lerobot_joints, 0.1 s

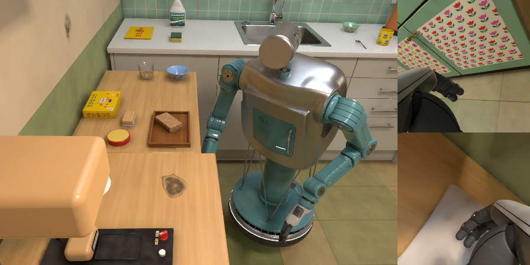R joints 18 18 -34 70 -28 -66 112, 414 -311 321, 1 -2 -100, 45 -89 2, 39, tips 16 20 124, 24 75 125, 6 75 125. L joints -28 11 -9 120 -14 -35 23, 290 220 448, 0 0 -100, -100 0 0, 96, tips 15 12 123, 21 -106 124, 4 -106 125. Torso joints 86. Camera 1169 469 1519, -61 -54 -58, -68 73 3
{"right_j1.pos": 17.8, "right_j2.pos": 18.0, "right_j3.pos": -34.4, "right_j4.pos": 69.7, "right_j5.pos": -27.8, "right_j6.pos": -65.5, "right_j7.pos": 112.5, "right_grip.pos": 41, "right_thumb_x.pos": 15.6, "right_thumb_y.pos": 20.4, "right_thumb_z.pos": 124.2, "right_index_x.pos": 23.5, "right_index_y.pos": 74.8, "right_index_z.pos": 125.3, "right_middle_x.pos": 5.8, "right_middle_y.pos": 74.7, "right_middle_z.pos": 125.4, "left_j1.pos": -28.3, "left_j2.pos": 11.1, "left_j3.pos": -8.6, "left_j4.pos": 120.4, "left_j5.pos": -14.0, "left_j6.pos": -34.6, "left_j7.pos": 23.2, "left_grip.pos": 100, "left_thumb_x.pos": 15.2, "left_thumb_y.pos": 11.9, "left_thumb_z.pos": 123.1, "left_index_x.pos": 21.2, "left_index_y.pos": -105.6, "left_index_z.pos": 124.3, "left_middle_x.pos": 4.1, "left_middle_y.pos": -106.2, "left_middle_z.pos": 125.3, "t1.pos": 86.2}

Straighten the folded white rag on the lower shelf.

{"right_j1.pos": 16.8, "right_j2.pos": 16.9, "right_j3.pos": -35.0, "right_j4.pos": 70.0, "right_j5.pos": -28.9, "right_j6.pos": -66.3, "right_j7.pos": 113.3, "right_grip.pos": 45, "right_thumb_x.pos": 15.6, "right_thumb_y.pos": 15.6, "right_thumb_z.pos": 124.3, "right_index_x.pos": 23.6, "right_index_y.pos": 73.4, "right_index_z.pos": 125.3, "right_middle_x.pos": 5.6, "right_middle_y.pos": 73.5, "right_middle_z.pos": 125.4, "left_j1.pos": -28.3, "left_j2.pos": 11.1, "left_j3.pos": -8.6, "left_j4.pos": 120.5, "left_j5.pos": -14.0, "left_j6.pos": -34.7, "left_j7.pos": 23.1, "left_grip.pos": 100, "left_thumb_x.pos": 15.2, "left_thumb_y.pos": 11.9, "left_thumb_z.pos": 123.1, "left_index_x.pos": 21.2, "left_index_y.pos": -105.6, "left_index_z.pos": 124.3, "left_middle_x.pos": 4.1, "left_middle_y.pos": -106.1, "left_middle_z.pos": 125.3, "t1.pos": 86.0}
